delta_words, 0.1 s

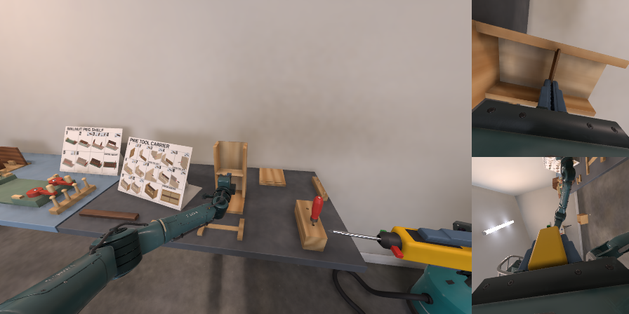R 328 268 196, -98 0 21, 0 100 0, 42. L -32 419 658, 15 0 99, 0 -100 0, 3. Base. Head 11 26. Camera 569, 0 44 90, 100 0 0

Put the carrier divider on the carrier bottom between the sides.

R up 1 tipaway 0 close 10 L away 6 tipaway 0 close 3 B500500500
